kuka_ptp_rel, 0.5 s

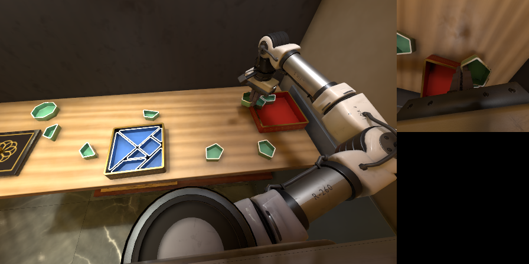R joints 78 95 -85 94 -85 95 -107, 702 -275 88, 0 0 -100, 83 55 0, 2. Torso joints 606. Base. Head -6 54. Camera 243 -8 548, 59 -6 -81, -10 -99 0

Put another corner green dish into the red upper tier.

PTP_REL {A1 -2.45, A2 -0.03, A3 -1.40, A4 -20.98, A5 -1.51, A6 -0.07, A7 -16.01}
GRIP(0.4)
